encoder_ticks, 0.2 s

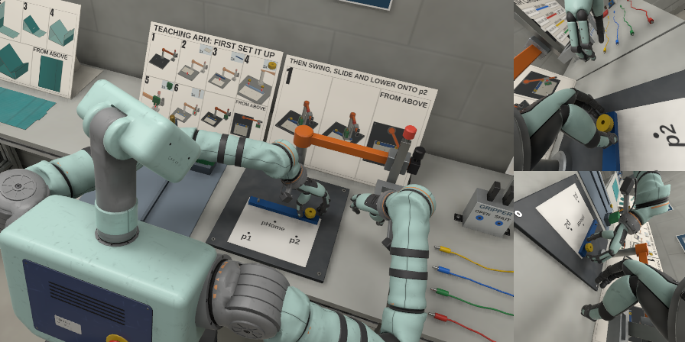R joints 19 58 26 114 116 -105 -23, 477 -399 928, 40 -17 -90, 38 92 0, 43, tips 13 11 104, 17 67 106, 4 67 105. L joints 102 2 -74 60 90 -60 43, 492 -262 865, -8 -4 -100, -54 84 1, 39, tips 13 -13 105, 18 -65 105, 3 -65 105. Torso joints 166. Base. Camera -292 -337 1753, 69 20 -70, 34 -94 6
2264,2711,2343,3349,3362,849,1791,43,13,11,104,17,67,106,4,67,105,3209,2066,1206,2732,3067,1362,2540,39,13,-13,105,18,-65,105,3,-65,105,166,0,0,2048

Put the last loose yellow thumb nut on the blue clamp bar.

2264,2711,2344,3350,3363,849,1791,43,13,12,104,17,67,106,4,67,105,3244,2082,1205,2744,3105,1349,2549,39,12,-14,105,18,-65,106,4,-65,105,166,0,0,2048
